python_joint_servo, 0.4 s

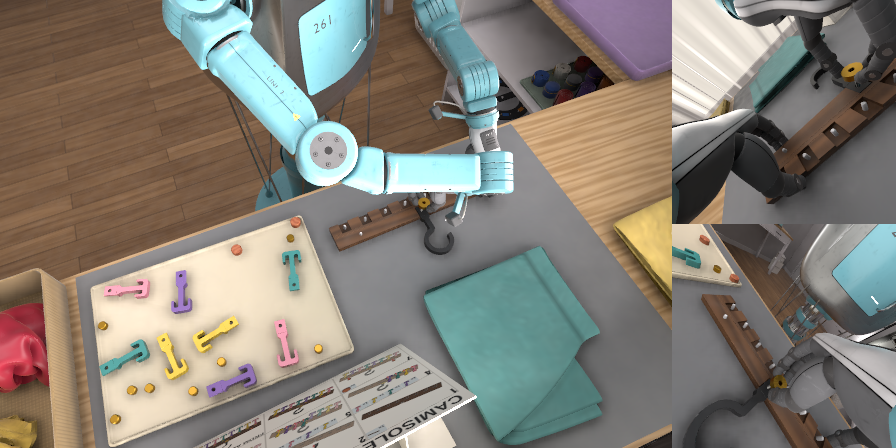R joints 67 10 -75 55 90 -104 -127, 436 -93 46, 0 0 -100, -99 14 0, 16, tips 15 31 124, 24 62 125, 6 62 125. L joints 28 13 -41 96 15 -68 16, 487 43 17, 0 0 -100, -88 48 0, 50, tips 16 -15 124, 21 -79 125, 5 -80 125. Torso joints 320. Base. Camera 651 -587 880, -34 35 -87, 77 63 -5
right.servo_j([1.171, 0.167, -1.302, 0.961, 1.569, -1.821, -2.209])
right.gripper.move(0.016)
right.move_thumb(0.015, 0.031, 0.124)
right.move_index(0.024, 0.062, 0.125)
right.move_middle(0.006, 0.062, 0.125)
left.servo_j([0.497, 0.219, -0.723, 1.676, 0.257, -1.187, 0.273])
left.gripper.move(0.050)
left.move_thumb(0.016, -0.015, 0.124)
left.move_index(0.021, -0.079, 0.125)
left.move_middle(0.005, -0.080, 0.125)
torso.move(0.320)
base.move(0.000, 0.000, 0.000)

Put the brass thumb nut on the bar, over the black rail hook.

right.servo_j([1.168, 0.166, -1.301, 0.958, 1.566, -1.817, -2.211])
right.gripper.move(0.001)
right.move_thumb(0.018, 0.056, 0.115)
right.move_index(0.022, 0.049, 0.120)
right.move_middle(0.006, 0.052, 0.120)
left.servo_j([0.497, 0.218, -0.723, 1.675, 0.257, -1.188, 0.274])
left.gripper.move(0.035)
left.move_thumb(0.019, -0.049, 0.115)
left.move_index(0.020, -0.056, 0.120)
left.move_middle(0.005, -0.068, 0.122)
